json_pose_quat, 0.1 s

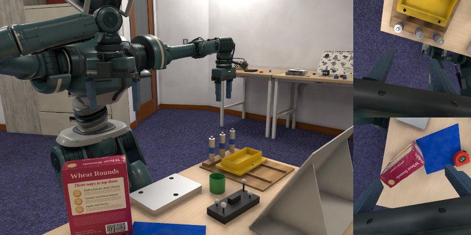R 372 -194 1087, 0 0 -100, 88 47 0, 110. L 319 383 1010, 0 0 -100, 0 -100 0, 62. Base. Camera 992 -625 1249, -66 70 -26, 73 68 -3
{"right": {"position": [0.372, -0.194, 1.087], "rotation": [0.002, 0.516, 0.856, 0.002], "gripper": 0.110}, "left": {"position": [0.319, 0.383, 1.010], "rotation": [0.002, -1.000, -0.002, 0.000], "gripper": 0.062}, "base": [0.000, 0.000, 0.000]}

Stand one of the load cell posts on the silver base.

{"right": {"position": [0.368, -0.202, 1.084], "rotation": [0.002, 0.582, 0.813, 0.001]}, "left": {"position": [0.319, 0.370, 0.996], "rotation": [0.001, -1.000, -0.001, -0.001], "gripper": 0.058}}
